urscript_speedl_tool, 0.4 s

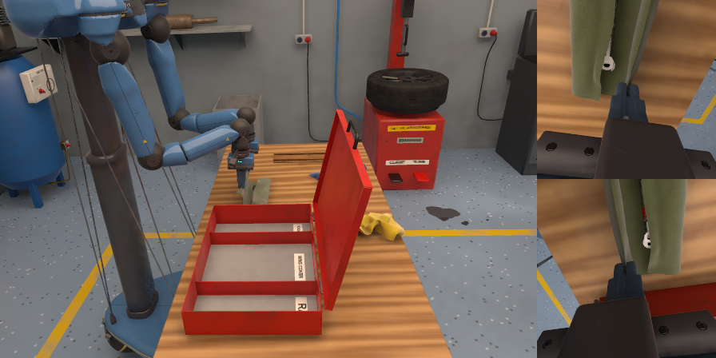R -132 728 1390, -4 100 0, 100 4 -6, 2. L -118 730 1541, -4 100 0, -100 -4 6, 2. Base. Camera 834, -2 45 89, 100 4 0

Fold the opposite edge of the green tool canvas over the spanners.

speedl(in_tool([0.005, 0.119, 0.001, 0.21, 0.00, 0.00]), a=5) # right
rq_move(255) # right
speedl(in_tool([-0.004, -0.118, 0.002, -0.21, 0.01, 0.00]), a=5) # left
rq_move(250) # left
set_base([0.000, 0.000, 0.000])
